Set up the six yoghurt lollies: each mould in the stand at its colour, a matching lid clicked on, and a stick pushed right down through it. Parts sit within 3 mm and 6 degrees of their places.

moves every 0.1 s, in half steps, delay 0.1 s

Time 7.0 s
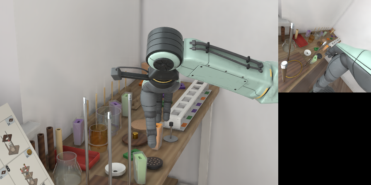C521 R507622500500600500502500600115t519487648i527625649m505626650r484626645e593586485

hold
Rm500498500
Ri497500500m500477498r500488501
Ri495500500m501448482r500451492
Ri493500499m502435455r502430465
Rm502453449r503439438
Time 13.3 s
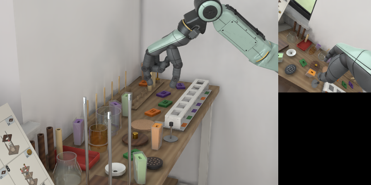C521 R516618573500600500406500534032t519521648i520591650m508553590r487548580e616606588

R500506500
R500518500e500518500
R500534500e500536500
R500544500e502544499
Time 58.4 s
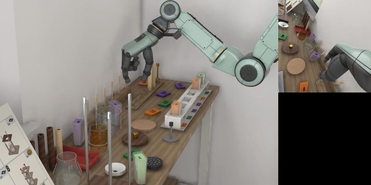C521 R493637632495600502407496464024t520526649i520586650m508552589r487548580e590620613

R457500458502486501500
R465500466503488503500
R474502476503488503500
R480506483501490502500
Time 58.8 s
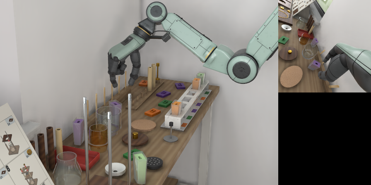C521 R485637624494600504411496455024t520526649i520586650m508552589r487548580e585617612

R483510484501494502500
R485516485
R487524489
R489532491
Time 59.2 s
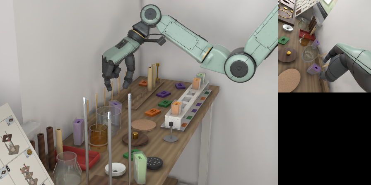C521 R481639620493600505413496450024t520526649i520586650m508552589r487548580e583616611

R494542493
R499548496
R502548499
R502542499
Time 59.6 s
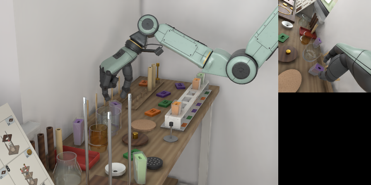C521 R479650619493600504413496450024t520526649i520586650m508552589r487548580e585618609

R500532500
R500520500
R501508502500500500500
hold
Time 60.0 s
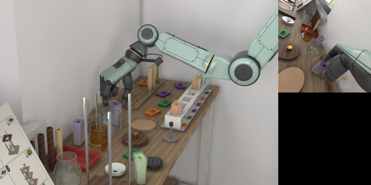C521 R479656619493600504413496450024t520526649i520586650m508552589r487548580e586618609

R500498500
hold
Rt500502500i500496500
Rt500505500i501493500
hold
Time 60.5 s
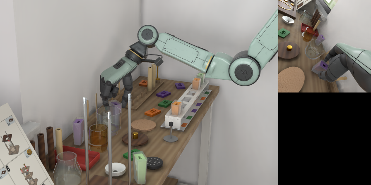C521 R479656619493600504413496451021t520528649i520583651m507552589r487548580e586618609

Rt500504500i501493500
Rt500504500i500493500
Ri500494500
Rt500504500i500498499
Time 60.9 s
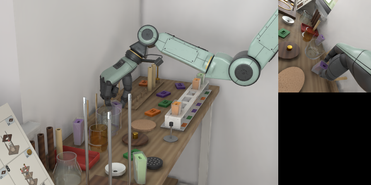C521 R479656619493600504413496451014t520532649i521576651m507552589r487548580e586618609

Rt500506499i501492498m500500499r500500499
Rt501514496i502484495m501500497r500500497
Rt502522493i504476492m501500496r500500496
Rt502522493m500500496
R500500500t502523493i504477491m500500496r500500496
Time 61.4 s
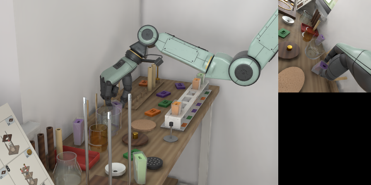C521 R479656619493600504413496451011t520533648i521574650m508552586r487548577e586618609

Rm500500496
Rm500500496r500500497
Ri504477492m500500496r500501497
R500496500
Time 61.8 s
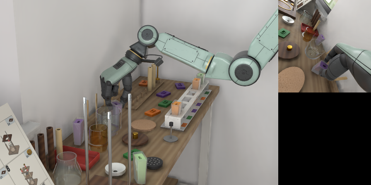C521 R479656619493600504413496451011t520533648i521574650m508552582r487548573e586618609

R500488500m500500496r500501497
R501474502
R501460502m500501497r500501497
R500446500
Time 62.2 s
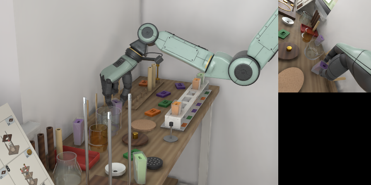C521 R479652619493600504413496451011t520533648i522574650m508553577r487549570e585618609

R499434498
R500430500r499502499
R502438501
R505448503
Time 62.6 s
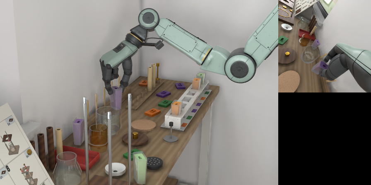C521 R479638619492600505413496451011t520533648i522574650m508554576r486551567e581615611

R512462505
R515470508
R513480509500502500500
R513488509500506500500
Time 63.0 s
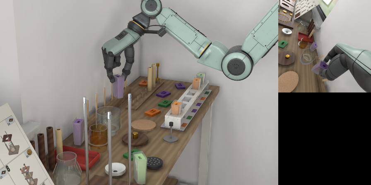C521 R481630620492600504413496451011t520533648i522574650m508554576r486552567e581615612

R520492511499510498500
R528494517499514498500
R538496522500516500500
R548498530500518500500
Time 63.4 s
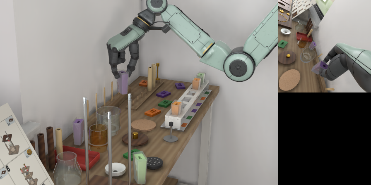C521 R487628623493600505409496459011t520533648i522574650m508554576r486552567e585617612

R559498537500522500500
R564498542500522500500
R566500541499522498500
R566502541499524498500
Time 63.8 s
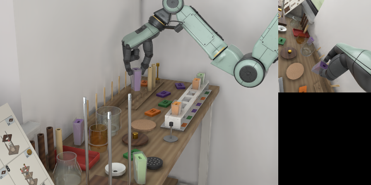C521 R498628631493600506404495472011t520533648i522574650m508554576r486552567e593621612

R566502541501524498500t503523493m500501500
R566502541501524498500
R566500541499524498500
R564498542499524498500
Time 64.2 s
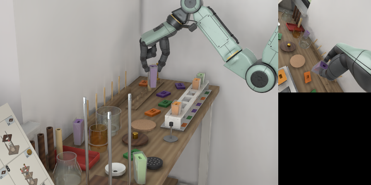C521 R513628640495600507401495490012t520534648i522574650m508554576r486552567e603625611

R564500542501524498500
R566502541501524498500
R566500541502524499500
R564500542499524498500
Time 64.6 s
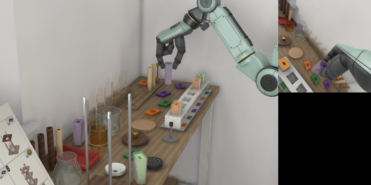C521 R529628651496600507401495512012t520534648i522574650m508554576r486552567e614629608

R559502539499522498500
R549502534501518498500
R539502526501516498500
R530500518502514499500
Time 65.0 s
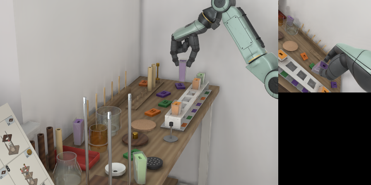C521 R542628659498600508404496527012t520534648i522574650m508554576r486552567e620630607

R520502513502512499500t504523493
R515504510499512498500
R515508510499508498500
R517514510
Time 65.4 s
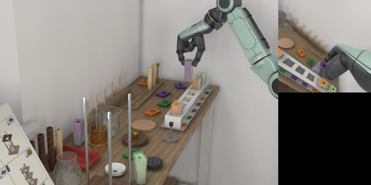C521 R546629662499600508407496536012t520534648i522574650m508554576r486552567e622630605

R517522510
R515530508
R507536504
R502538501
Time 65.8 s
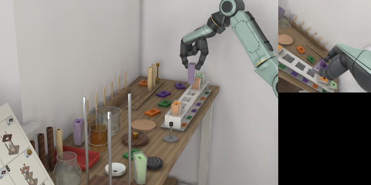C521 R550635664499600508407496536012t520534648i522574650m508554576r486552567e626631602

R502532499
R502520499
R500510500
R500502500
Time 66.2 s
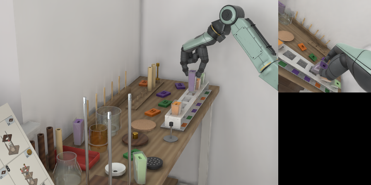C521 R550641664499600508407496536012t520534648i522574650m508554576r486552567e628631599

hold
hold
hold
R500502500
R500506500
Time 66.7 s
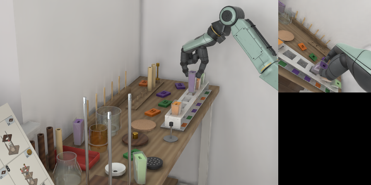C521 R550641664499600508407496536012t520534648i522574650m508554576r486552567e628631599

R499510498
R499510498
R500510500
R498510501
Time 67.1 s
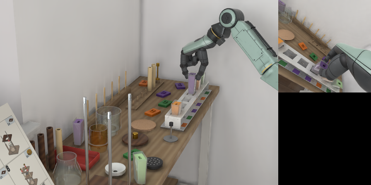C521 R550644664499600508407496536012t520534648i522574650m508554576r486552567e629631598

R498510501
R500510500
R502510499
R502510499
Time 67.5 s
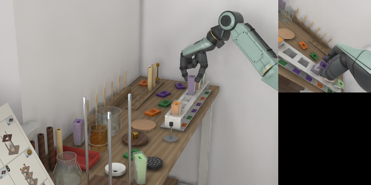C521 R549646664499600508407496536011t521534648i522574650m508554576r486552567e630631598

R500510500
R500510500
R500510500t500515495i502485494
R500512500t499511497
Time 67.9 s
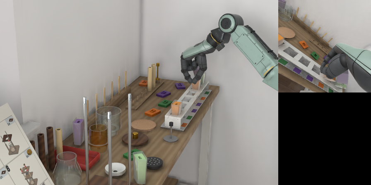C521 R550648664499600508407496536000t522546645i524560646m508554576r486552567e631631596

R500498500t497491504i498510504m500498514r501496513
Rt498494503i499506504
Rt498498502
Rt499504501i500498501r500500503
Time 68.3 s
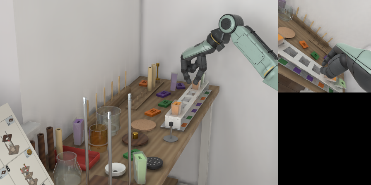C521 R550648664499600508407496536000t520541648i522567650m508552588r487548579e631631596

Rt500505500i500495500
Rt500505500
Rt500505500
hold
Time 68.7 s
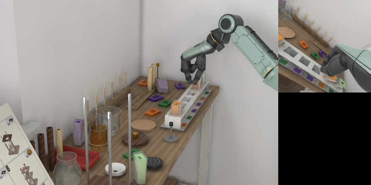C521 R550648664499600508407496536000t519546649i522563651m508552590r487548580e631631596

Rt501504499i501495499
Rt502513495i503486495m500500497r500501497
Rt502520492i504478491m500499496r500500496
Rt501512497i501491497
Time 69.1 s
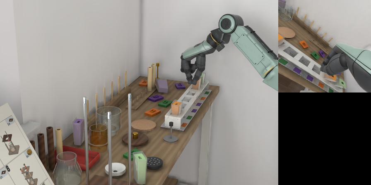C521 R550648664499600508407496536000t519547649i524560650m508552588r487549578e631631596

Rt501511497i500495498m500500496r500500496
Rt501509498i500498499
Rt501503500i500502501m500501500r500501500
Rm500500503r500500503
